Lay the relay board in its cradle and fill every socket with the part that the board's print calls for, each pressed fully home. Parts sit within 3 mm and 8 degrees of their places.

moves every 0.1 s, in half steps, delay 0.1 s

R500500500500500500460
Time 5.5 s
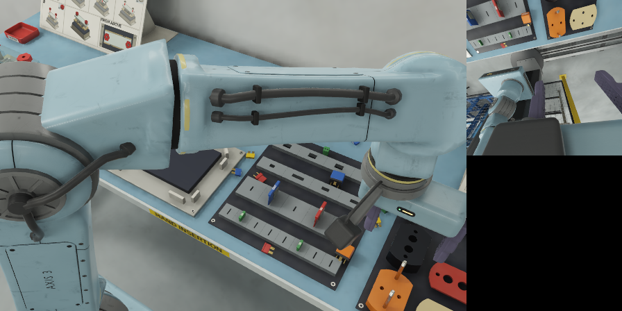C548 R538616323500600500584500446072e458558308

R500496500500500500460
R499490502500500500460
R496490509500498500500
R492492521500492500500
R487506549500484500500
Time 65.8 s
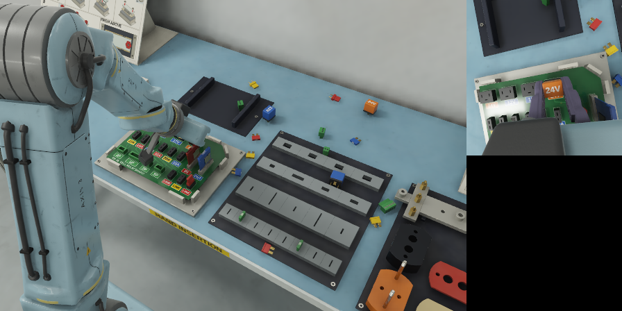C548 R470667421533580549583499445025e446563344

R489506505
R490506503
R494506501
R497506500499496504500
R497504500
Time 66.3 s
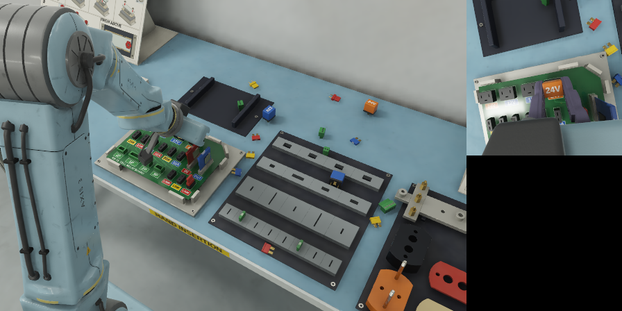C548 R470667421533581549583499445025e446563344

hold
R498504503
R496504505
R497506508
R497504510
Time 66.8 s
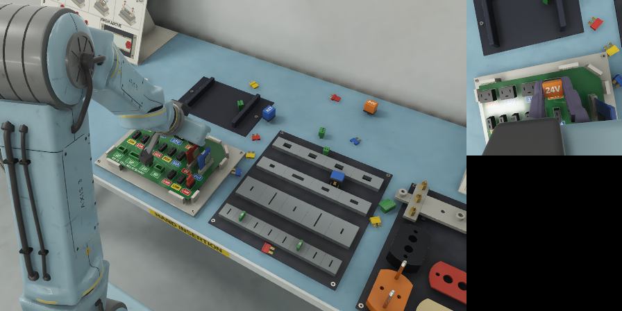C548 R470667421532581549584499445025e446563345

R496504512
R499504512
R498502506
R499502504503500502500
R498502503502502501500
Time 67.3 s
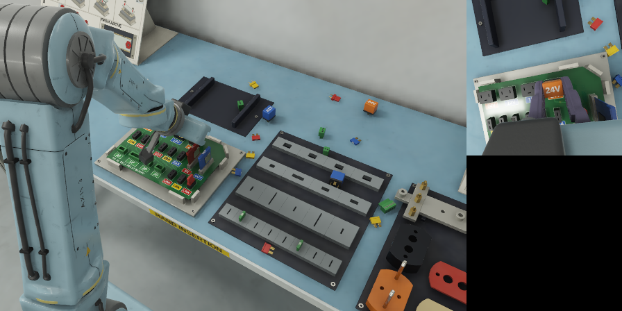C548 R470667421532581548584499445025e446563345

hold
R499504502502502501500
R500504503
R501504506
R503504507
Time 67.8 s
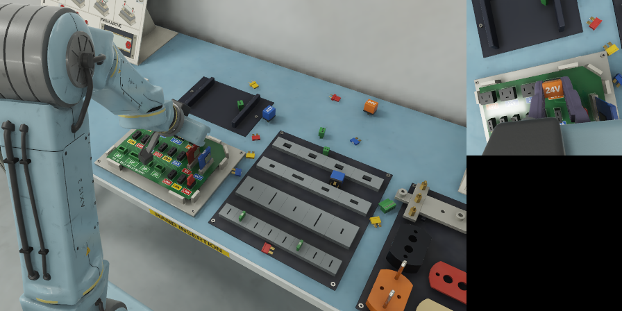C548 R470667421533581548583500444025e446563345

R504504508
R507504507
hold
R510504507
R510502507
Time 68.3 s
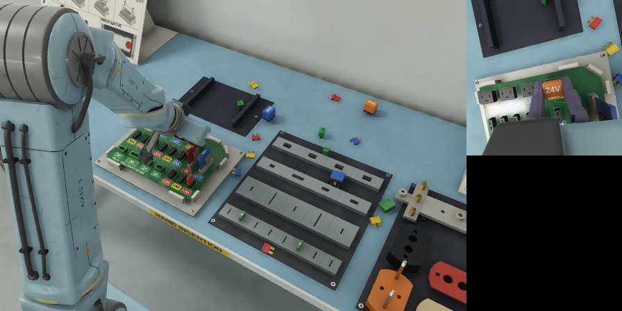C548 R470667421533581548583500444025e446563345

R508502503
R506502502501502498500
R503502500
R498502499
hold
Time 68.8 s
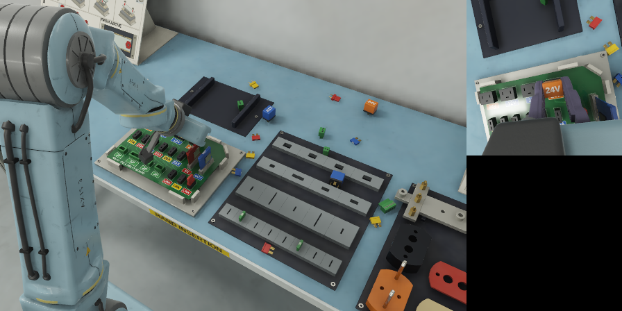C548 R470667421533581548582501443025e446563345

R497504498
hold
R498506499500498500500
hold
R500506497499498502500
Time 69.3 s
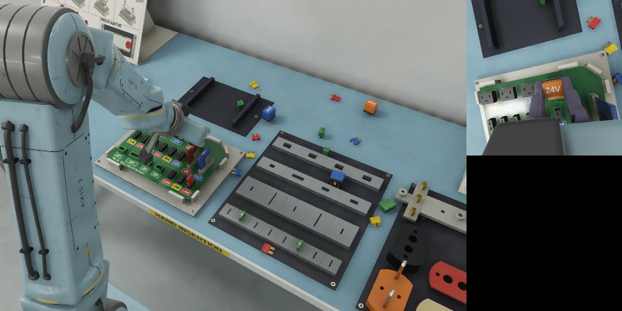C548 R470667421533580549583500444025e446563345

hold
R499506494
hold
R500506493
R500506490
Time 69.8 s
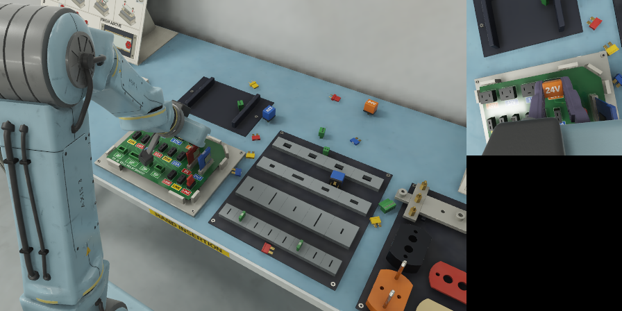C548 R470667421533580550583501444025e446563344

R497506488
hold
R497508490496500502500
R497508493496498502500
R500508497496496502500
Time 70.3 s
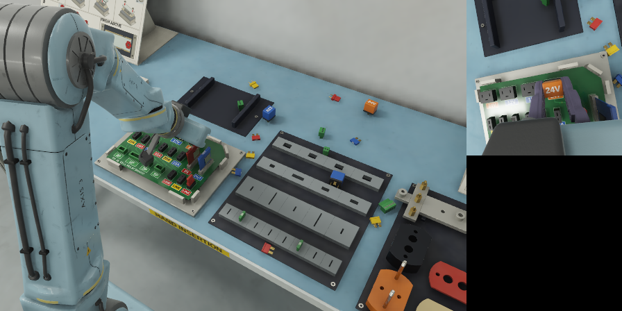C548 R470667421532580550584501445025e447563344

R502508501496494502500
R502508504497494500500
hold
R501506506
hold
